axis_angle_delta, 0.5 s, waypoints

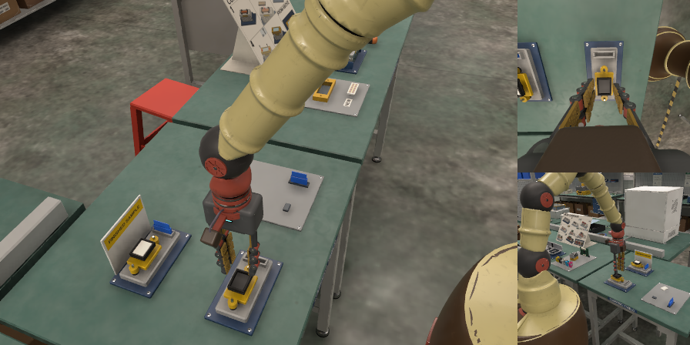R 557 113 107, 0 0 -100, -98 -21 0, 38. Camera 234 501 792, 42 -61 -67, -84 -54 -4

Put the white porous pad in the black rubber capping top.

position: 7.8 -12.5 0.9; rotation: 0.00 0.00 1.00 33.9
